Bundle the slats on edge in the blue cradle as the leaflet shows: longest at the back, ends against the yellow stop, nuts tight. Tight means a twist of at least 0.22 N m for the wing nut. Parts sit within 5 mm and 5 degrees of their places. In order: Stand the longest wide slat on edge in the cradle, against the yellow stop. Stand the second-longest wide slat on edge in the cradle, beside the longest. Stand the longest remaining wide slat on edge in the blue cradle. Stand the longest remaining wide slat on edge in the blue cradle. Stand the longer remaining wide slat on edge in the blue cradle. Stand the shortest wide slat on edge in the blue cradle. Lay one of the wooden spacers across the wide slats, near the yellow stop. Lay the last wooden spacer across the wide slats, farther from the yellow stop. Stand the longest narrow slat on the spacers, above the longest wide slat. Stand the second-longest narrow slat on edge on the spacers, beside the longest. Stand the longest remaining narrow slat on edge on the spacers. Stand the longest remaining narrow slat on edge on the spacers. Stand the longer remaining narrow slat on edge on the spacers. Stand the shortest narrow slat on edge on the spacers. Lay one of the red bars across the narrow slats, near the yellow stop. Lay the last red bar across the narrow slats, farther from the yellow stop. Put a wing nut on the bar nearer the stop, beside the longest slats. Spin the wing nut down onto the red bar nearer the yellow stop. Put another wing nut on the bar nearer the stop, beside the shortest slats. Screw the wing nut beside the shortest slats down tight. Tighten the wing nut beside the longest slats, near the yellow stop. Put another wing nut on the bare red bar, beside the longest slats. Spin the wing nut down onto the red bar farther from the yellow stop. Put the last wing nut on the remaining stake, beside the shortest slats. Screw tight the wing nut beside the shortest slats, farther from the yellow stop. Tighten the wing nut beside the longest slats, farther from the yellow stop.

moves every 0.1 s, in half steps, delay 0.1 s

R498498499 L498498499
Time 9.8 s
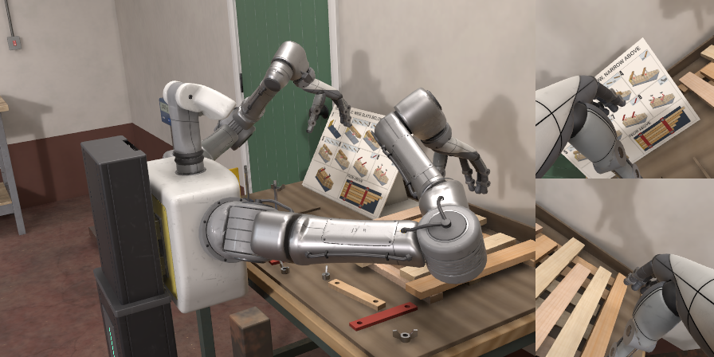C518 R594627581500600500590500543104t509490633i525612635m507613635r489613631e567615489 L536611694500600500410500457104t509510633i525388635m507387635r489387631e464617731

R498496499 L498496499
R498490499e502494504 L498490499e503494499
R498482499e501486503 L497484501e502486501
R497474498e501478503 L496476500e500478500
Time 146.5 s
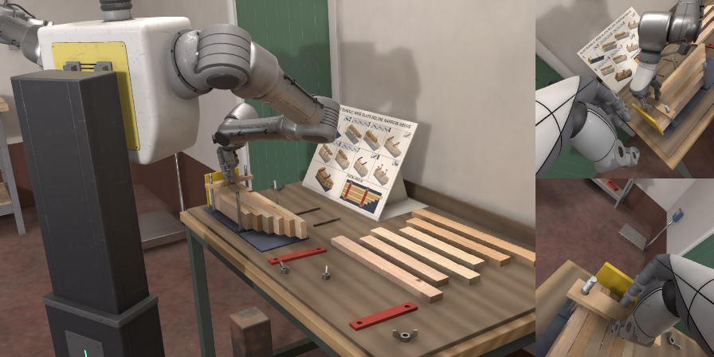C518 R458656720500600500456500590011t515531634i517567635m507548568r489547560e523592627 L414604731501599490401500487039t514477634i524422636m507421636r489421631e315523697

R500522496
hold
hold
Rt503513497i501488497
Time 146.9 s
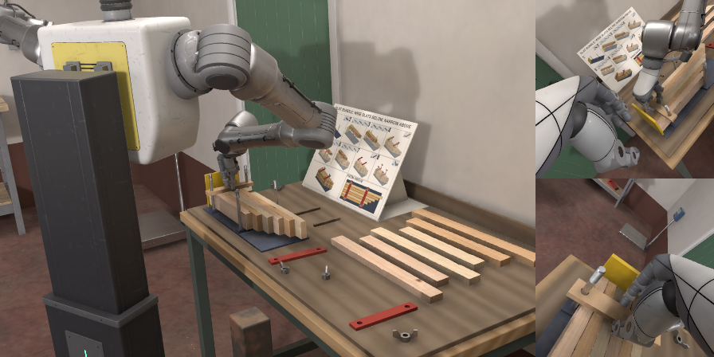C518 R458659719500600501456500590011t515531634i517567635m507548568r489547560e522594626 L414604731501599490401500487039t514477634i524422636m507421636r489421631e315523697

R502496497t501506499i500495499
Rt500499500i501500500
R501490498i501500500
R501468498500502500500t500499500i500500499
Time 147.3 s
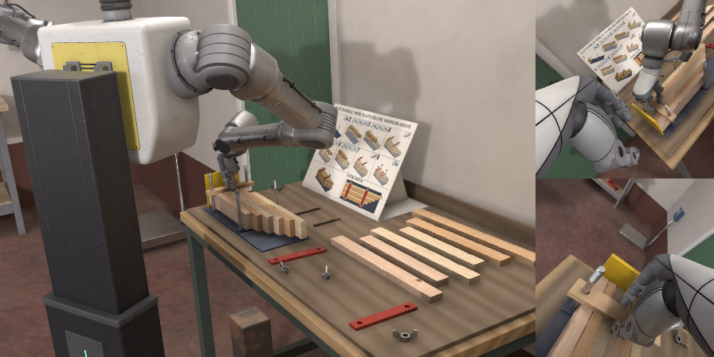C518 R458658719500600501456500590013t515529634i517569636m507548568r489547560e522594626 L414604731501599489401500487039t514477634i524422636m507421636r489421631e315523697

R507446493500504500500t500499500i500501500
R532438471499514502500t500498500i500502500e541478483
R560442448499526502500t500497500i500506500m500499505r500498504e560490457
R585448431500538504500t500498500m500499506r500499506e568504432
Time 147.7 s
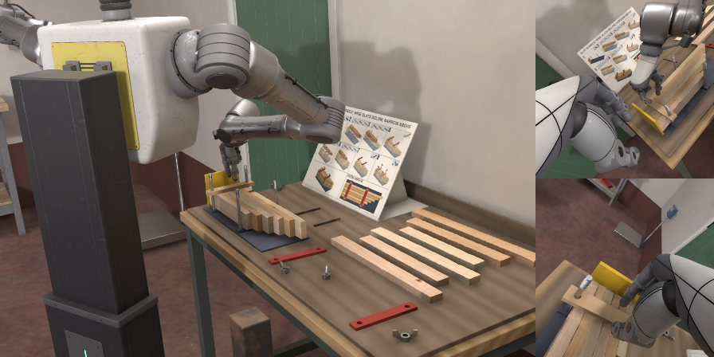C518 R464647715500600501465499594016t515527634i517571636m507548569r489546561e530591622 L414604731502599489401500487039t514477634i524422636m507421636r489421631e315522697

R597450419500544504500i499503500m500500506r500499506e568508420
R602452415498546503500m500500507r500499506
R604454416498548503500m500500506r500498505
R604458416498548503500m500499504
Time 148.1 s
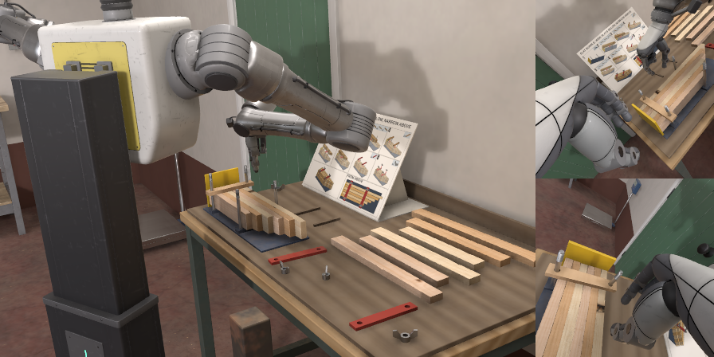C518 R485637698496600502497498600018t515526634i516575636m507547578r489544569e544593603 L414604731501599490401500487039t514477634i524422636m507421636r489421631e315523697

R605460414498548503500m500500502r500499502e549492413
R606466413498548503500e546486411
R607470411499548502500e541486408
R608478409499548502500e534488403
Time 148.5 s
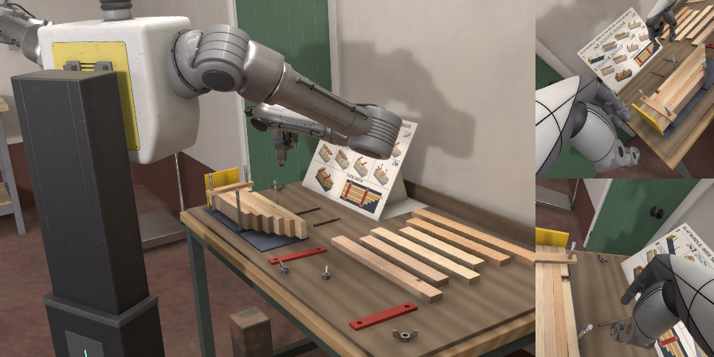C518 R507629681494600504531498595018t515526634i516575636m507547579r489543571e554591583 L414604731502599489401500487039t514477634i524422636m507421636r489421631e315523697

R607484411501548503500m499500501e528486402
R608488409501548503500e523484399
R608492409502550501500e517482400
R608498409502552501500e514478402
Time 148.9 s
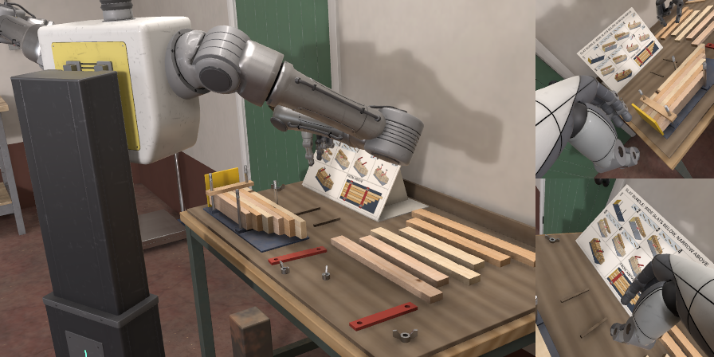C518 R529626663493600507562498579018t515526634i516575636m506547580r489543571e559588561 L414604731502599489401500487039t514477634i524422636m507421636r489421631e315523697

R610500410502552501500e509474406
R610500410503552499500e502476409
R608502409504554500500e499470415
R609502408503554502500
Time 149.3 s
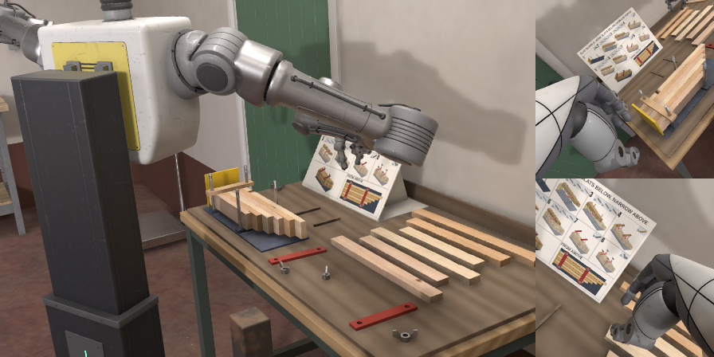C518 R551626646496599513586497550018t515526634i516575636m506547580r489543571e560582541 L414604731501599490401500487039t514477634i524422636m507421636r489421631e315523697

R609500408502554501500
R608500409503554499500
R608502409503554499500e494466442
R608506409503552502500e494462449
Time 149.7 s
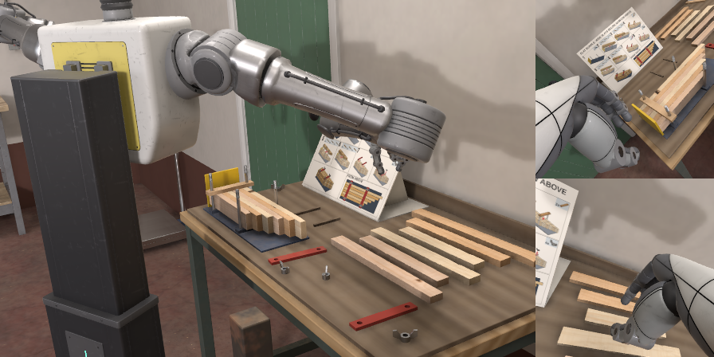C518 R574626628499599516599498515018t515526634i516575636m506547580r489543571e559574526 L414604731501599490401500487039t514477634i524422636m507421636r489421631e315523697

R608508409503552502500e493468458
R608514409503550499500e492478464
R605522410501550498500e492486471
R604532412501550498500
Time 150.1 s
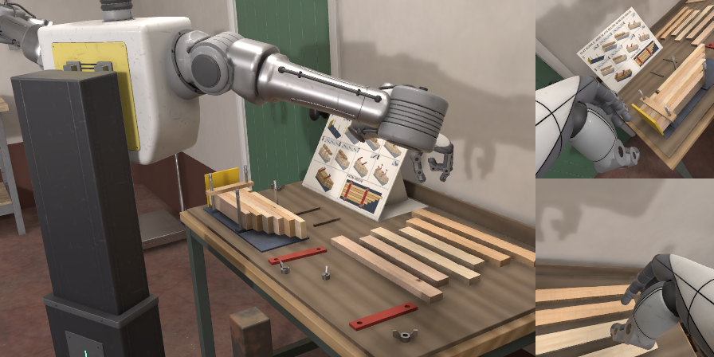C518 R596629610504598518598500480018t515526634i516575636m506547580r489543571e557568518 L414604731501599490401500487039t514477634i524422636m507421636r489421631e315523697

R603538413504548498500
R600546414504548498500
R598552415502546497500e495530508
R595560420502546497500e496538518
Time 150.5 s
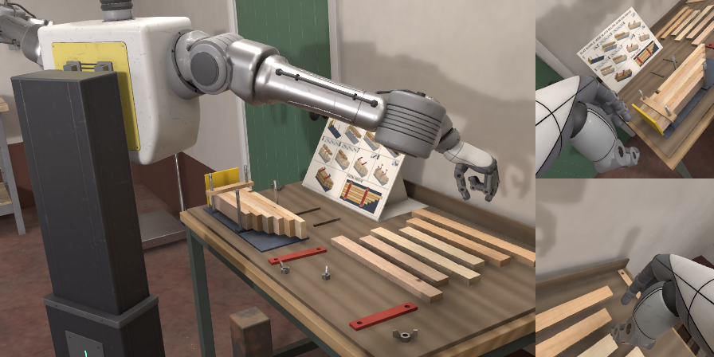C518 R618638593510598518586501449018t515526634i516575636m506547580r489543571e555572516 L414604731501599490401500487039t514477634i524422636m507421636r489421631e315523697

R593566422500546496500e497546531
R591570422500546496500e498552541
R588570423501544494500e499554551
R584568425503542495500e501554562
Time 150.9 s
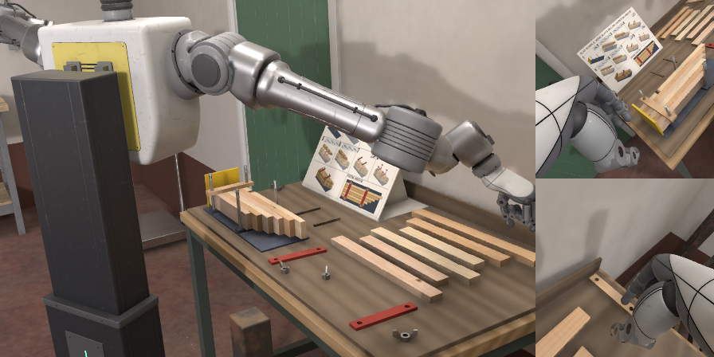C518 R638652577517597515565500424018t515526634i516575636m506547580r489543571e555581523 L414604731501599490401500487039t514477634i524422636m507421636r489421631e315523697

R577562433500538496500e502546572
R556546448500530496500
R536528466500520496500
R516514482499510497500
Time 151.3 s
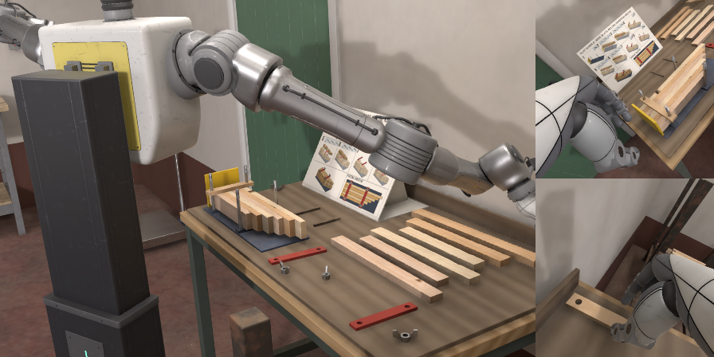C518 R651663567522597513548501412018t515526634i516575636m506547580r489543571e556588535 L414604731501599490401500487039t514477634i524422636m507421636r489421631e315523697

R504504490
hold
hold
hold
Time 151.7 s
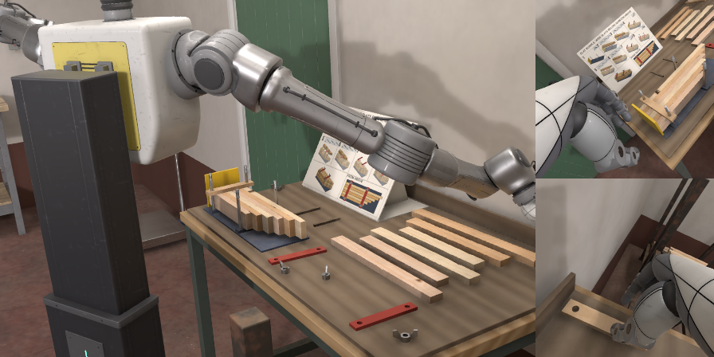C518 R651663566522597512546500411018t515526634i516575636m506547580r489543571e556588536 L414604730501599490401500487039t514477634i524422636m507421636r489421631e315523697

hold
R497498501
R497498501
R497498501
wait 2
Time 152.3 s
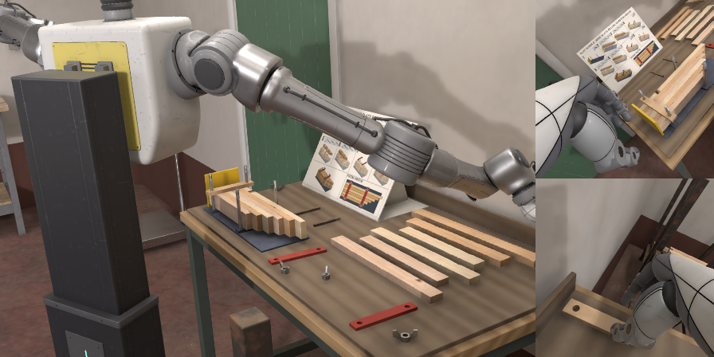C518 R651663566522597512546500411018t515526634i516575636m506547580r489543571e556588537 L414604731501599490401500487039t514477634i524422636m507421636r489421631e315523697

hold
R497516501
R497534501501500498500
R497542501
R497538501
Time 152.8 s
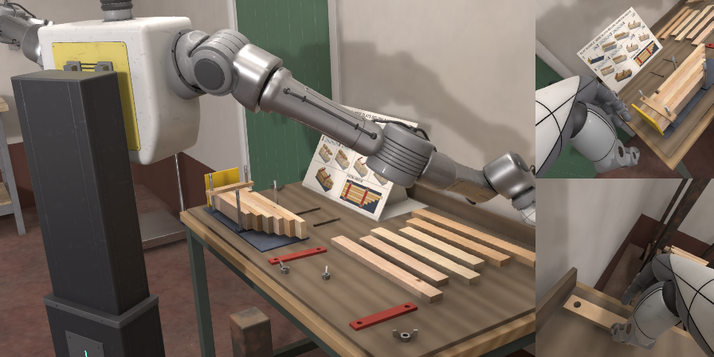C518 R651668566523597512547500411018t515526634i516575636m506547580r489543571e555592540 L414604731501599490401500487039t514477634i524422636m507421636r489421631e315523697

R497530501
R496522500
R497512498
hold
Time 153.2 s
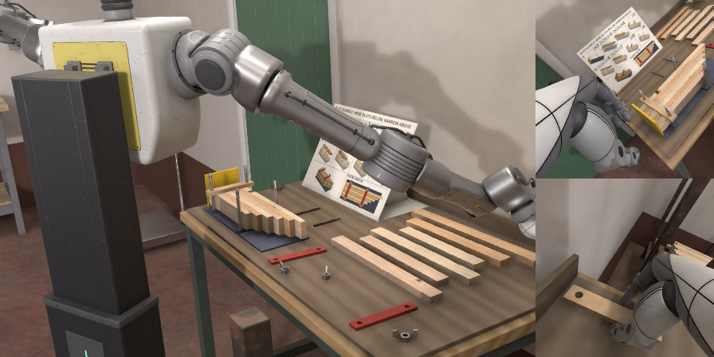C518 R651675566523597512547500411018t515526634i516575636m506547580r489543571e554595544 L414604731501599490401500487039t514477634i524422636m507421636r489421631e315523697

hold
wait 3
R497496498
hold
hold
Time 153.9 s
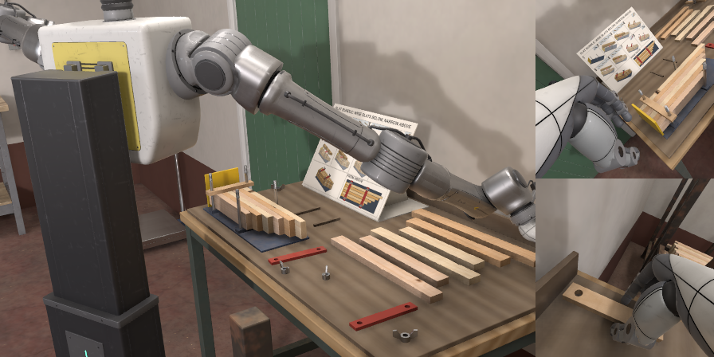C518 R651675566523597512546500411018t515526634i516575636m506547580r489543571e554595543 L414604731501599490401500487039t514477634i524422636m507421636r489421631e315523697

hold
R498498499t501503500i500496500
R498500499t501504501i500494500
Ri500494500
Rt500504500i500494500
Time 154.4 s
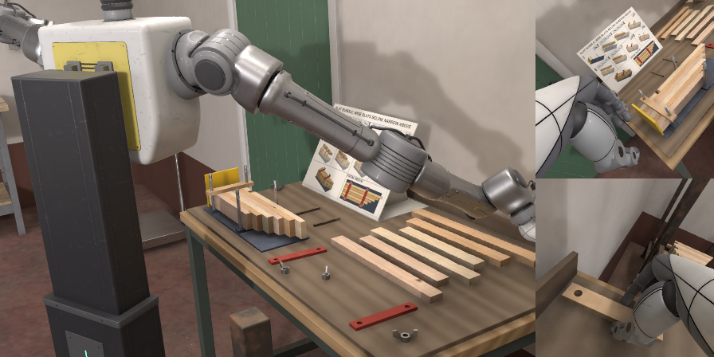C518 R651675566523597512546500411013t515529635i517570636m506547580r489543571e554595544 L414604731501599490401500487039t514477634i524422636m507421636r489421631e315523697

Ri500498500
Rt501506498i501493498m500500499
Rt501511497i502488496m500500497r500500497
Rt501515496i502484495
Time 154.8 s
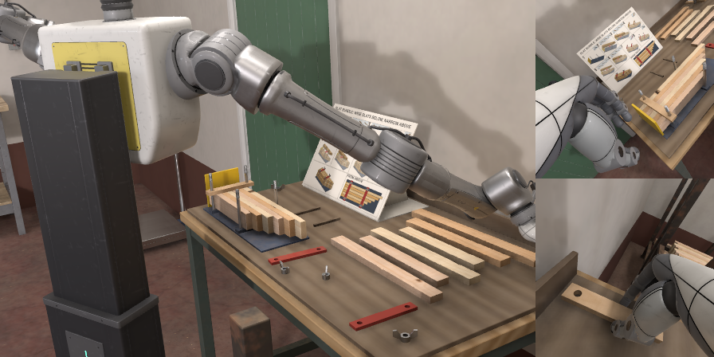C518 R651675566523597512546500411011t515530634i517568636m506547579r489543571e554595544 L414604731501599490401500487039t514477634i524422636m507421636r489421631e315523697

R498494499t501516496m500500497r500500497
R497488501500498500500t501516496m500500497r500500497
R492468502500496500500t501516496m500500497r500500497
R481450507500492500500t501516496m500500497r500500497e506472452
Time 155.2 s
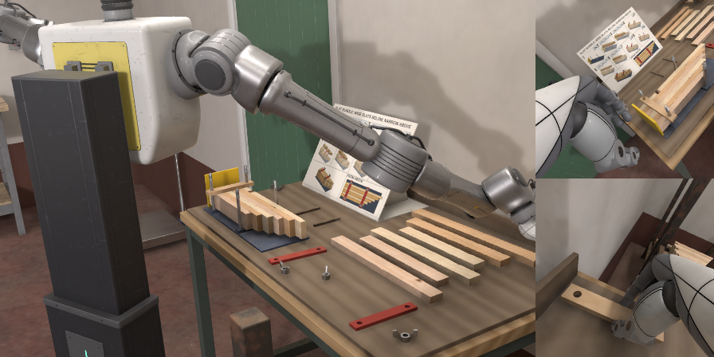C518 R651673567523597512548500412010t515531634i516567636m506547575r489543566e554594541 L414604731501599490401500487039t514477634i524422636m507421636r489421631e315523697

R453448527500478500500t501516496m500500497r500501497e499468426
R419458551500460500500t501515496m500500497r500501497e488468413
R396464565500448500500t501515496m500500497r500501497e484468412
R389462572502442501500t501515496m500500497e486462423
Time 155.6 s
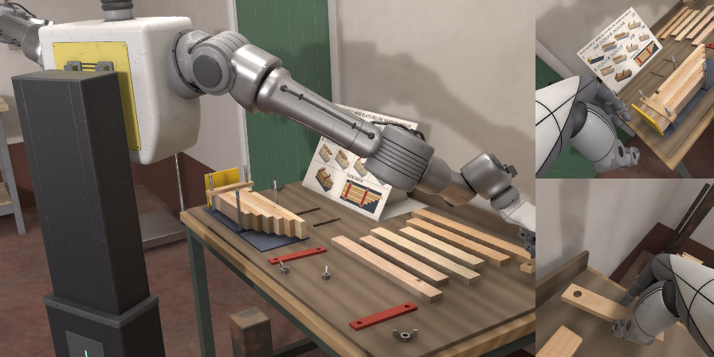C518 R637664576520596517567499426010t515531634i516568636m507548572r489544563e552587524 L414604730501599490401500487039t514477634i524422636m507421636r489421631e315523697

R385464575502438501500t501515496m500500497r500501498e491460435
R387462576501436503500t501515496m500500497e494456449
R385464575501434503500t501515496m500501498r500502499e496458460
R388462574501434503500t501515496e500458469
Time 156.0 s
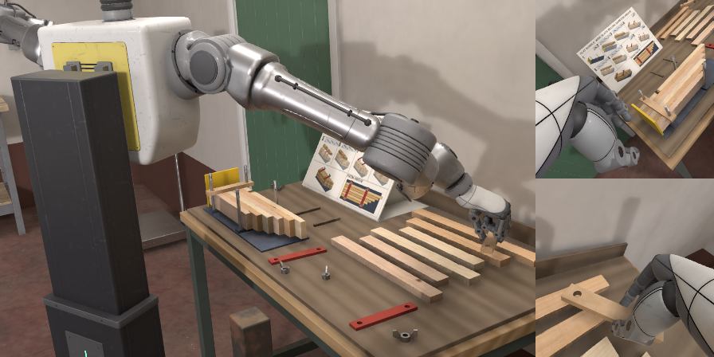C518 R613656592511597523593498462010t515531634i516568636m507548568r489545561e550578512 L414604731501599490401500487039t514477634i524422636m507421636r489421631e315523698

R386464573501432503500t501515496e503462476
R387464576502432504500t501515496e507464485
R387464576503434502500t501515496e509468496
R387462576502434501500t501515496e513470506
